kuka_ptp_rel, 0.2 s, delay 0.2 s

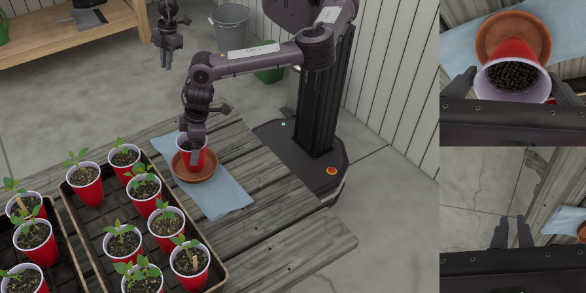R joints 99 39 -99 104 -73 -4 135, 523 -118 153, 23 12 -97, -34 94 3, 13. L joints 94 40 -104 76 -68 3 107, 615 239 100, 19 -7 -98, 34 94 0, 110. Torso joints 666. Camera 958 1092 1039, -32 -62 -72, -86 50 -5

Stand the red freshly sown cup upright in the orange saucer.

R: PTP_REL {A1 -0.02, A2 0.02, A3 -0.01, A4 0.06, A5 0.02, A6 -0.05, A7 0.03}
L: PTP_REL {A1 4.05, A2 2.06, A3 0.55, A4 3.58, A5 -3.54, A6 1.41, A7 1.40}
